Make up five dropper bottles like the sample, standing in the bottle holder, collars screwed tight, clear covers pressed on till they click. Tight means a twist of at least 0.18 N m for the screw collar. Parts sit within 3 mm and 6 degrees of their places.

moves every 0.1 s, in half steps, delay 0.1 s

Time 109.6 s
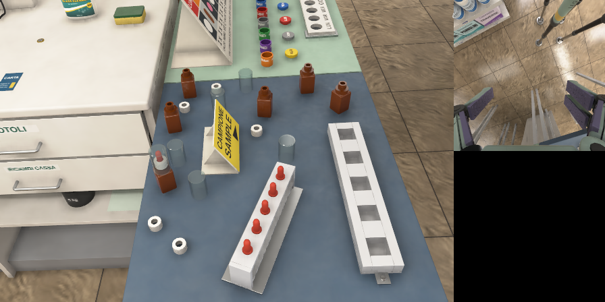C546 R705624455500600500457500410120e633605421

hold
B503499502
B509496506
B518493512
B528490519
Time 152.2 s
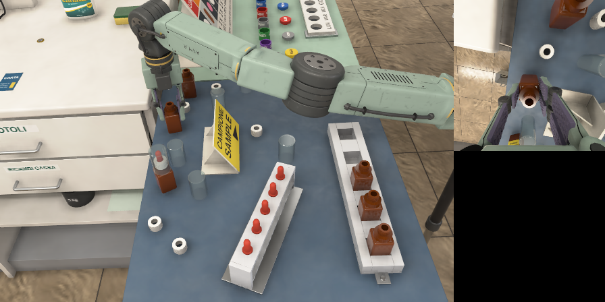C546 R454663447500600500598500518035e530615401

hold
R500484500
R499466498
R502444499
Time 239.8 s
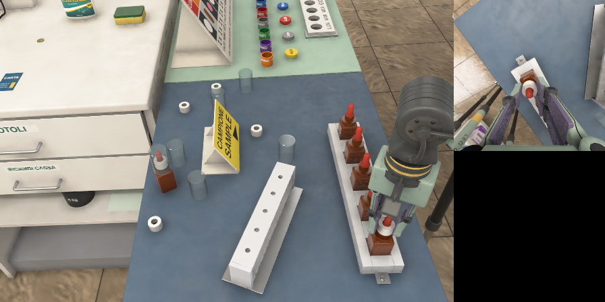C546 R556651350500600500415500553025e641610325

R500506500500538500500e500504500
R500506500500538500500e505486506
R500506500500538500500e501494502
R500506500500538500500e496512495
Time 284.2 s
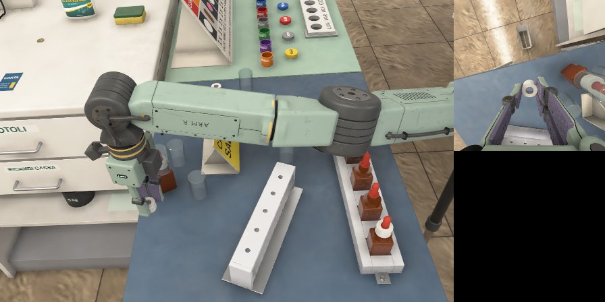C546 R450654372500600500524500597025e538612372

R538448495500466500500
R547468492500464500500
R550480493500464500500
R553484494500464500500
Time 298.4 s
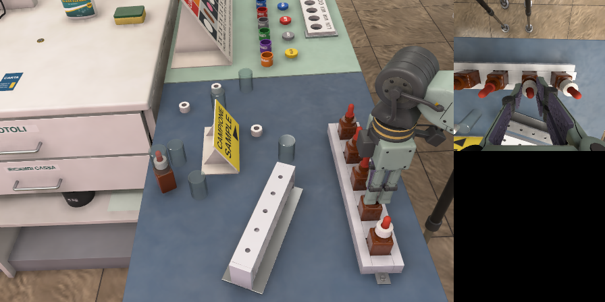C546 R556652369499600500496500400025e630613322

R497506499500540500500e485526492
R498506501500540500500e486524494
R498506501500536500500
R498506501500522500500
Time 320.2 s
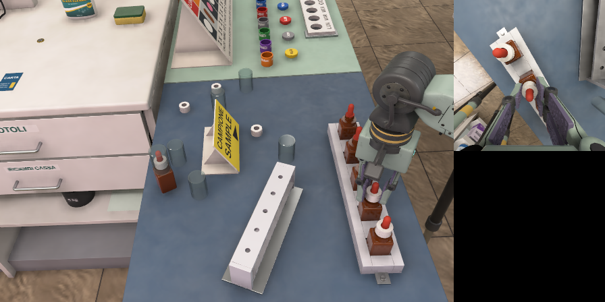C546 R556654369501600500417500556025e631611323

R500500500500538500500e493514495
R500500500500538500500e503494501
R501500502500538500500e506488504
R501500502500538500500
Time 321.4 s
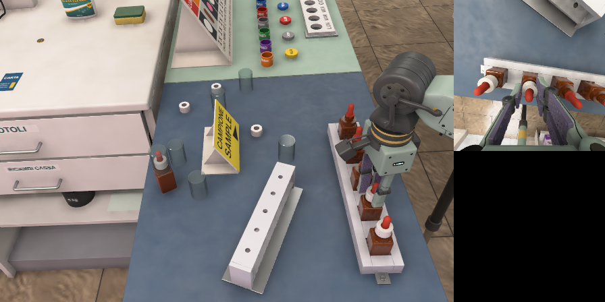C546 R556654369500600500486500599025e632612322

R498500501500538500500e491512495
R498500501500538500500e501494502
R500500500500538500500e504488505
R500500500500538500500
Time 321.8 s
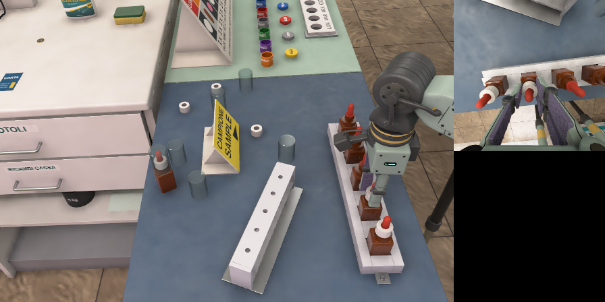C546 R556654369500600500518500598025e631612322

R500500500500538500500
R500500500500538500500e504494503
R500500500498538501500e508484507
R500500500498536501500e497502499
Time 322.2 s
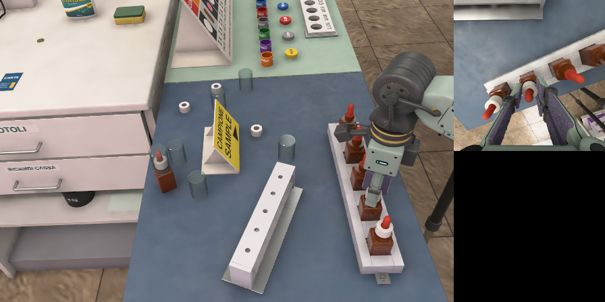C546 R556654369500600500546500589025e631612322

R498500501500538500500e493512495
R500500500500538500500e501494502
R500498500500538500500e506490504
R500498500500538500500e500502500
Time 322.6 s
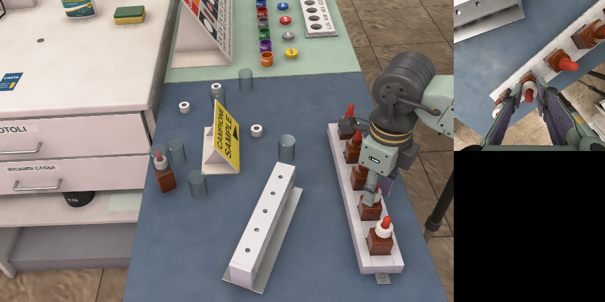C546 R556654369500600500569500573025e631612322

R500500500500538500500e503500501
R502500499500538500500e509488505
R502500499500538500500e503498501
R500502500500538500500e493514495
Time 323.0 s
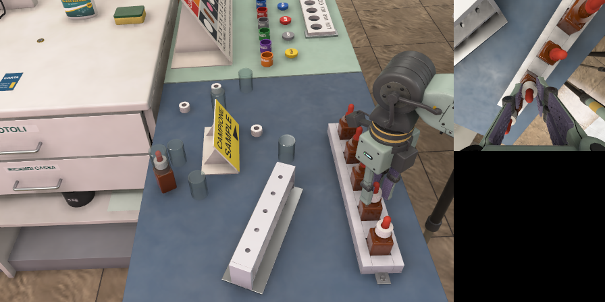C546 R556654369500600500587500550025e632611323

R500502500500538500500e497502499
R500500500500538500500e504488505
R500500500500538500500e500496500
R500500500500536500500e491514495
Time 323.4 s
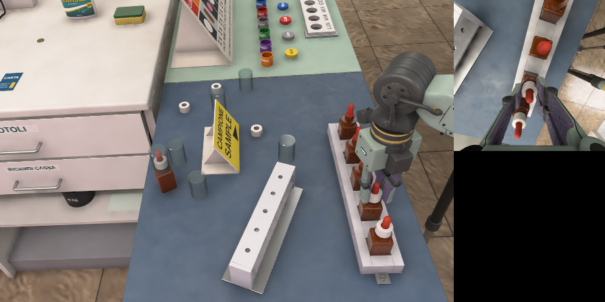C546 R557654369500600500597500523025e632611323

R500500500500538500500e497502499
R500500500500538500500e505488506
R500500500498538501500e501496502
R500500500500536500500e493514495
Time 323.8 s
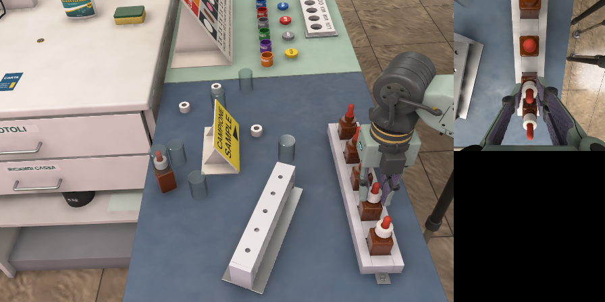C546 R556654369500600500600500494025e632611323

R500500500500538500500e499502498
R500500500500538500500e507488505
R500500500500534500500e501496502
R500500500500520500500
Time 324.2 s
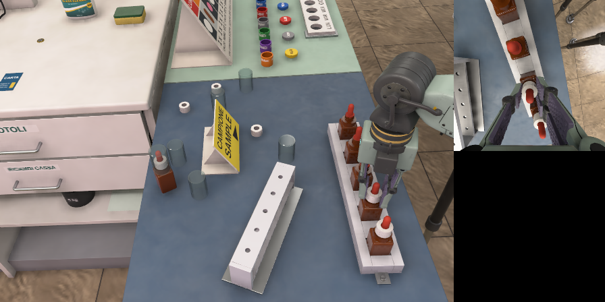C546 R557654369500600500594500466025e632611323

hold
hold
R500498500500516500500
R500498500500532500500e500500500
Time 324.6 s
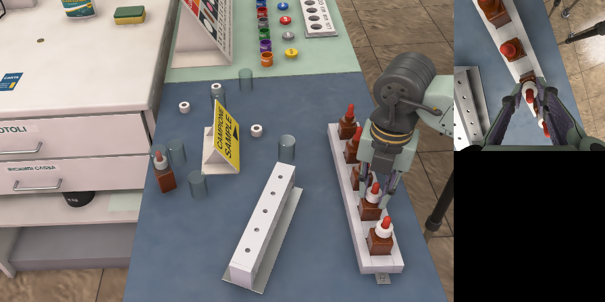C546 R557654369500600500591500457025e631612322

R500500500500536500500e507486505
R500500500500534500500e504494503
R500500500500522500500
hold
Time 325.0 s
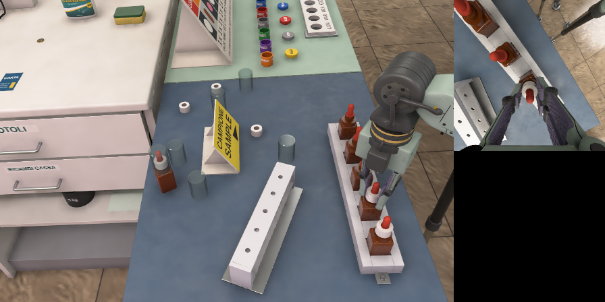C546 R557654369500600500578500437025e632611322

hold
R500502500500516500500
R500502500500532500500e500500500
R500502500500536500500e507486505
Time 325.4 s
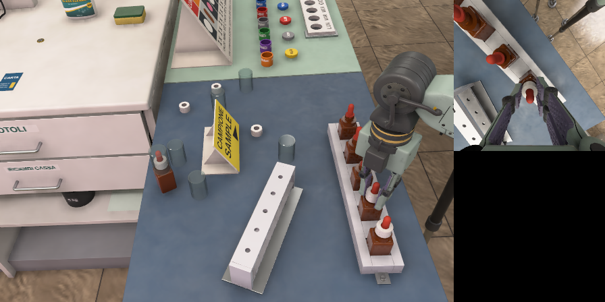C546 R557654369500600500572500431025e631613322

R500500500500534500500e504494503
R500500500500522500500
hold
hold
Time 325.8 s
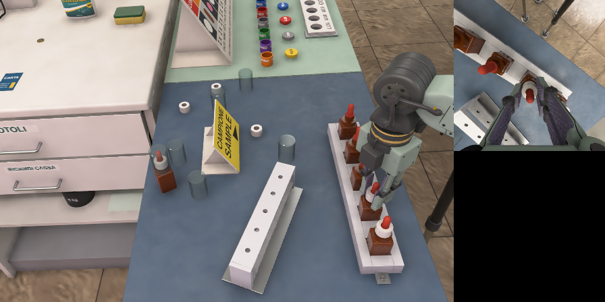C546 R557654369500600500555500417025e632612322

R500500500500512500500
R500500500500522500500
R500500500500524500500e503494501
R497500499498522501500e511476508
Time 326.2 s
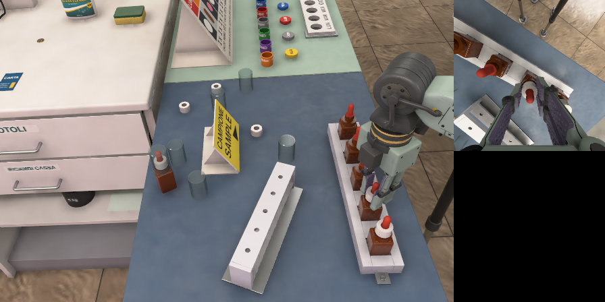C546 R557654369500600500550500413026e631614322

R498500501498514501500e508482507
Re504494503
R500500500
hold
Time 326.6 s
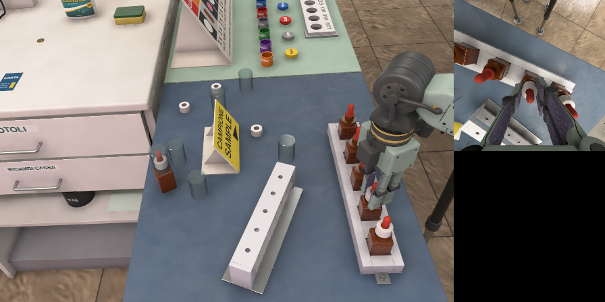C546 R556654369500600500539500408025e632610323

R500500500500500500517
hold
hold
hold
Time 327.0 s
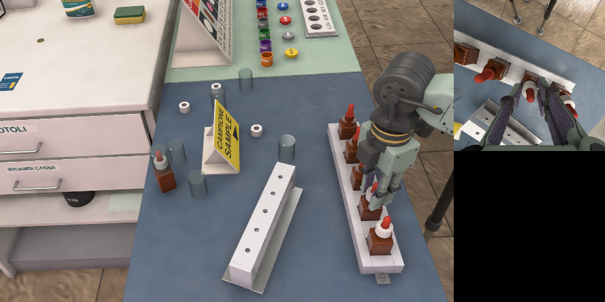C546 R556654369500600500539500408033e632610323

hold
hold
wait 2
Re495516494
Re481540485
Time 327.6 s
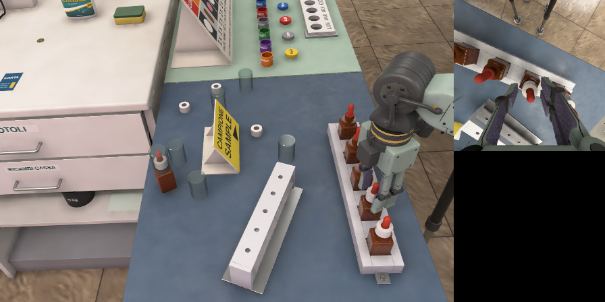C546 R556654369500600500539500408042e632610323

Re471556481
Re466560481
Re463560485
R500496500e471542490
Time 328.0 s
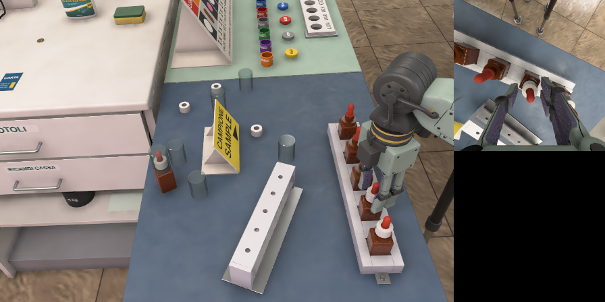C546 R556654369499600500539500408042e627621320

R498484501500494500500e494492501
R499466503500486500500e513448509
R501444502500478500500e514434515
R497436504500474500500e505438515
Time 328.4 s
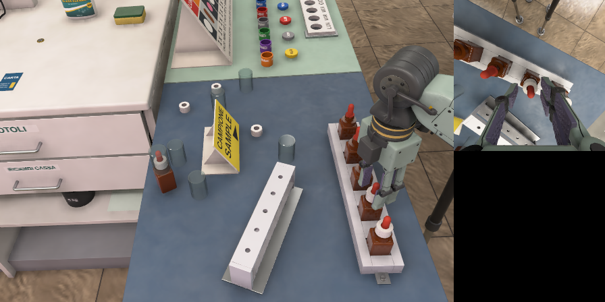C546 R556651369499600500542500409042e625620319

R489448514500468500500
R481466525500464500500
R473488536502464499500
R467498543502464499500
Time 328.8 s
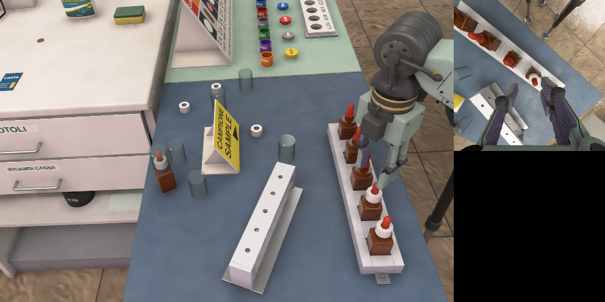C546 R554639372499600500563500422042e624608323

R466502544500464500500e455468513
R467502545501464502500e446486509
R468502544501464502500e443494506
R470502544500464500500e442496509
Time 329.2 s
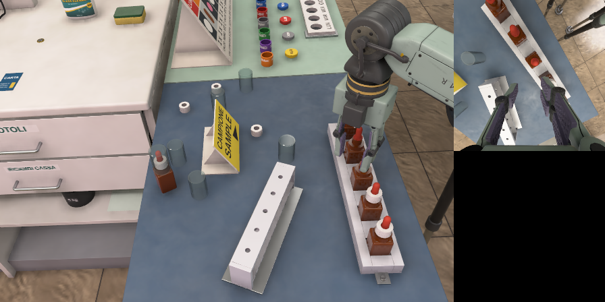C546 R547639382500600500582500443042e614600326

R470502544500464500500e440498509
R467502543501464502500e441498511
R466500544501464502500e440498514
R470500544500464500500e444494518
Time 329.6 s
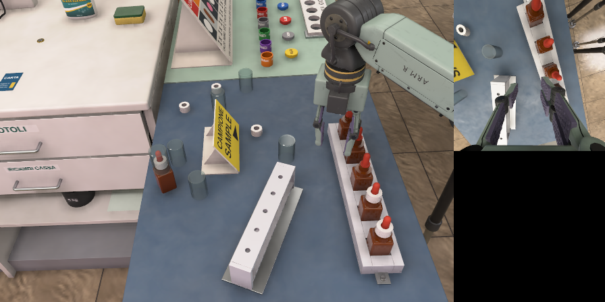C546 R540639392500600500595500468042e600599328

R471502545500464500500e452486524
R470504548501464502500e452488524
R469502546501464502500e447498524
R470502544501464502500e444504523
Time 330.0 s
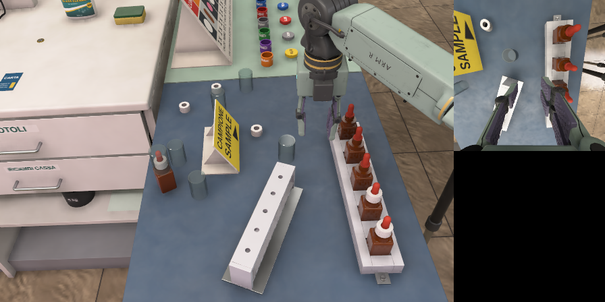C546 R533640402500600500600500495042e588597333

R470500544501464502500e445506525
R470500544500464500500e444508527
R469502542500464500500e450504529
R467502543501464502500e457496530
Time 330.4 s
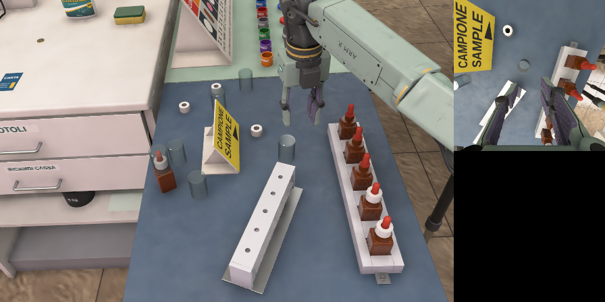C546 R526640411500600499597500522042e576598338

R471504541501464502500e459500529
R473506540500464500500e459506529
R472512538500464500500e463504529
R474512537501464502500e464508527
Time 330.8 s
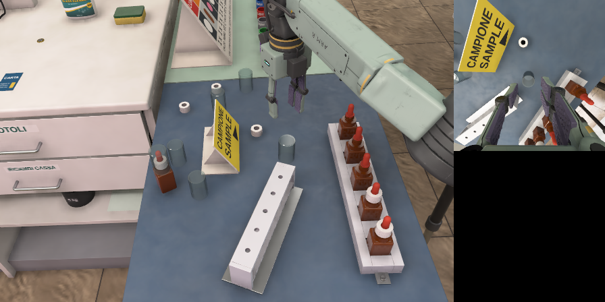C546 R520641420500600499587500548042e566598345

R476514534501464502500e465514524
R476516532501464502500e470506526
R475520530500464500500e477500525
R477520529500464500500e472510525
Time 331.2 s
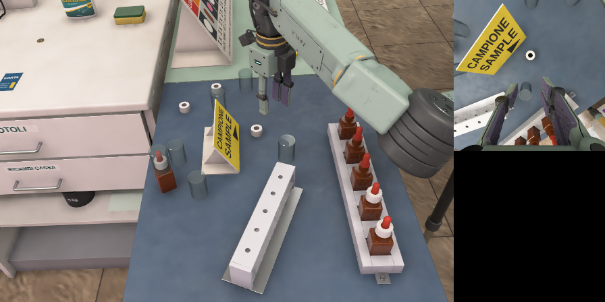C546 R515644427500600500573500568042e558599351

R478520528501464502500e470520521
R477520527501464502500e475512521
R479522526500464500500
R480528523500464500500
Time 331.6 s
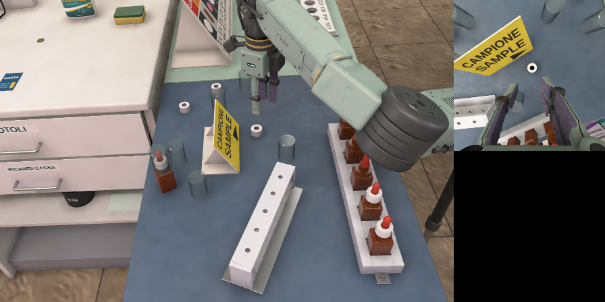C546 R509649434500600500549500587042e552602356

R486540516501470502500
R491548509501474502500e483532502
R498544505500482500500e482546495
R501536502500488500500e488534495
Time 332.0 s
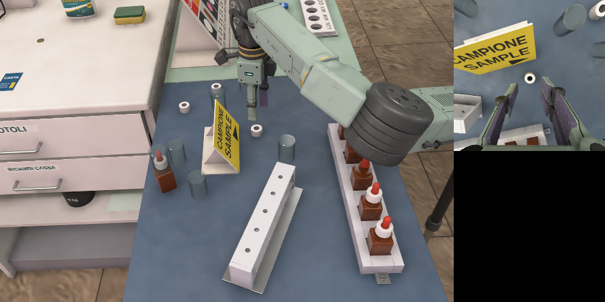C546 R505657438500600500527500596042e549604359

R500518500
hold
hold
R500508500
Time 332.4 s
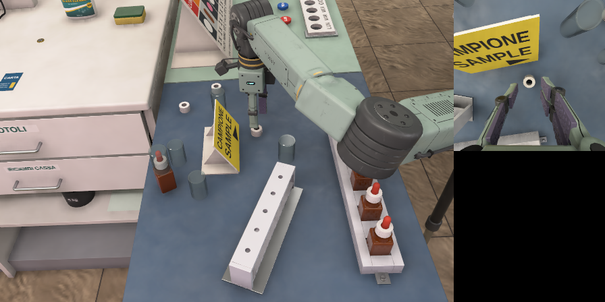C546 R505662438500600500522500598042e547609359

R499516498
R497522499
R497526499
R500530500
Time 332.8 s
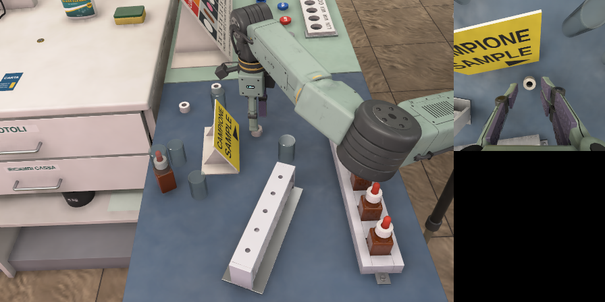C546 R505665438500600500522500598042e547610358

R499530498
R499524498500498500500
R502516499
R503508501
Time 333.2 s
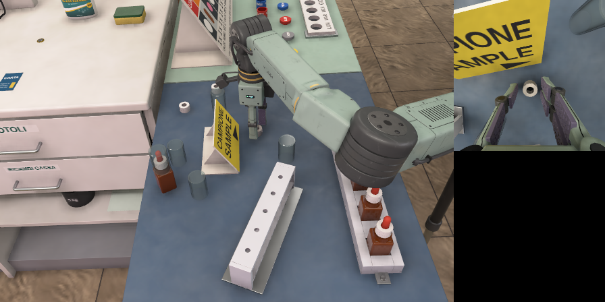C546 R505671438501600499521500598042e546613358

hold
hold
R500500500500500500481
hold
hold
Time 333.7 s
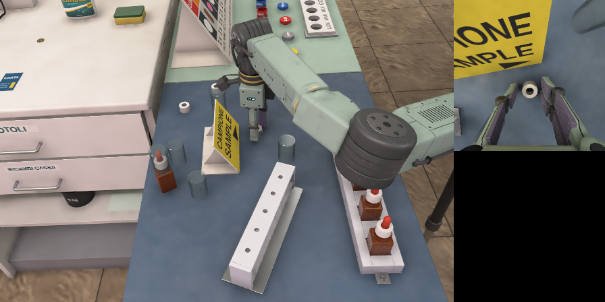C546 R505672438501600500521500598042e546613357

hold
hold
hold
hold
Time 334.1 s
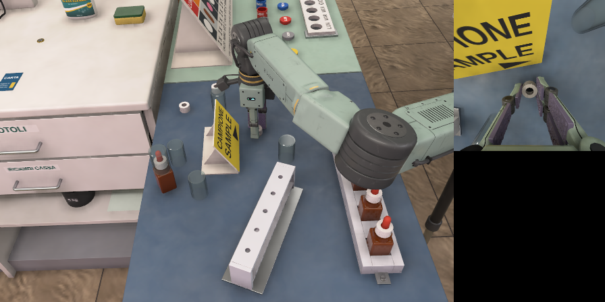C546 R505672438501600500521500598025e546613357

R500500500500500500497
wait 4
R499484498500498500500
R499464498500496500500
R501446497500492500500
R502434499500488500500
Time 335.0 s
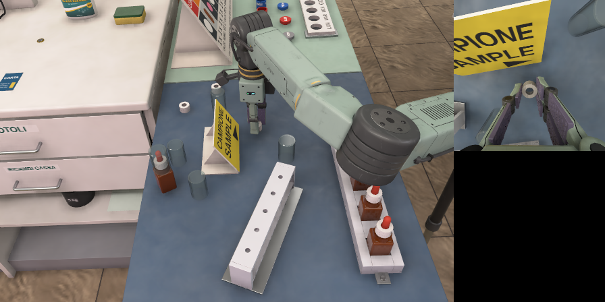C546 R505667437500600500519500598025e547611358

R504420498500484500500
R509416496500482500500
R516432488500474500500
R523452478500466500500e527474487
